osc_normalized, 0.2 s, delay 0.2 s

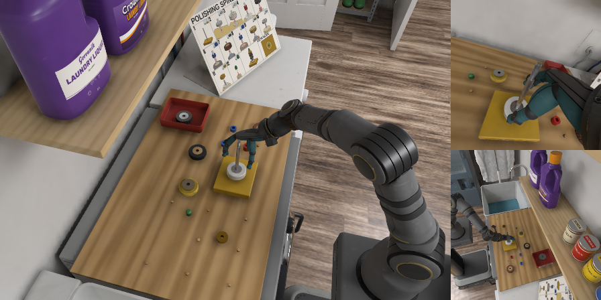R 484 -225 109, 16 41 -90, 92 -38 -1, 69, tips 13 -1 105, 20 79 105, 5 81 105. Base. Camera 391 407 902, 13 -63 -76, -97 -23 3

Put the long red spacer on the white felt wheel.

[-0.009, -0.004, 0.200, 0.000, 0.000, 0.000, -0.72, 0.000, 0.000, 0.000, 0.000, 0.000, 0.000, 0.000, 0.000, 0.000, 0.000, 0.000, 0.000]
